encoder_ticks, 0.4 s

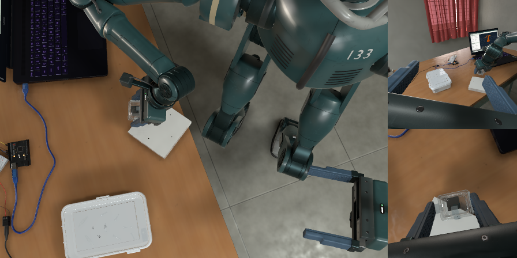R joints 39 68 -58 143 -138 115 128, 312 -336 820, 23 -47 -85, -91 -42 -1, 60. L joints 27 29 -1 128 99 -70 138, 390 88 1074, 21 -97 -7, -93 -18 -32, 110. Torso joints 304. Camera 526 -80 1757, -24 -11 -97, -42 91 0
2497,2827,1387,3680,480,3351,3503,60,2355,2377,2032,3508,3176,1256,3614,110,304

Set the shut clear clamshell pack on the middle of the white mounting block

2806,2734,1054,3659,583,3352,3697,56,2353,2377,2032,3508,3176,1256,3612,110,305
